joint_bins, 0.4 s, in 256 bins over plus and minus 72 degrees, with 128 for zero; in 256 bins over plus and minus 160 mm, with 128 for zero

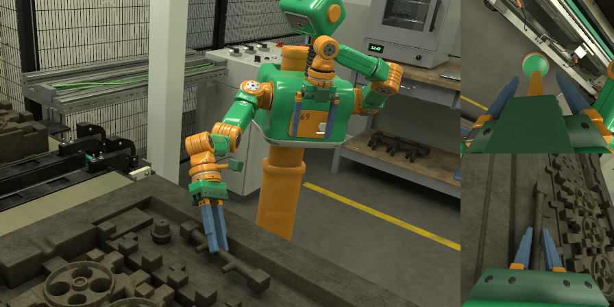R joints 66 23 9 43 29 -73 111, 605 -316 88, 71 18 -68, 55 -74 39, 20. L joints 123 -5 -75 74 -60 109 -91, 276 -49 220, 0 0 -100, 0 -100 0, 80. Torso joints 774. Camera 1383 -434 653, -90 14 -41, 11 99 9

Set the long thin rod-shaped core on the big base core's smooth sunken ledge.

127 128 128 127 128 130 127 0 128 128 128 128 128 128 128 255 128
